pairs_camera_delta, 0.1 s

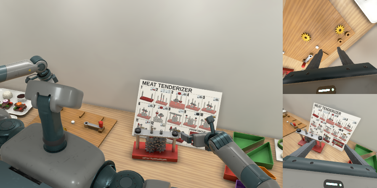R 245 173 1422, -15 -2 99, 99 -8 15, 128. L -443 35 1780, 24 70 67, -48 -52 71, 64. Base. Camera 1169, 2 -82 -57

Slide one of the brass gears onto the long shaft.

R: position x=+0 y=+0 z=+0 | L: position x=-50 y=+0 z=+29 rotation rx=+0.7 ry=-3.2 rz=-4.2 | base forward=+0 left=+0 turn_left=+0.0
